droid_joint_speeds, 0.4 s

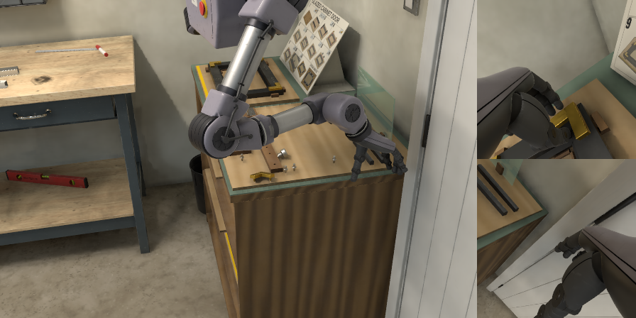R joints -42 14 136 0 -58 8, 257 -318 93, -1 -10 -100, 100 5 -2, 96, tips 15 -12 123, 26 105 124, 5 106 125, -16 106 122, -40 102 103. L joints -7 47 69 6 -57 86, 350 737 54, 4 8 -100, -16 -98 -8, 29, tips 15 -25 124, 22 -69 126, 5 -68 125, -11 -40 64, -27 -39 57. Torso joints 598. Base. Camera -459 -1317 843, 28 81 -51, 94 -35 -4

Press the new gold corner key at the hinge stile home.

[0.00, 0.02, 0.00, 0.00, 0.00, 0.01, 0.00, 0.000, 0.000, 0.000, 0.000, 0.000, 0.000, 0.000, 0.000, 0.000, 0.000, 0.000, 0.000, 0.000, 0.000, 0.000, 0.16, -0.04, 0.01, -0.06, -0.43, 0.30, 0.71, 0.000, 0.000, 0.000, 0.000, 0.000, 0.000, 0.000, 0.000, 0.000, 0.001, 0.001, 0.004, 0.000, 0.000, 0.000, 0.000, 0.000, 0.000, 0.000]
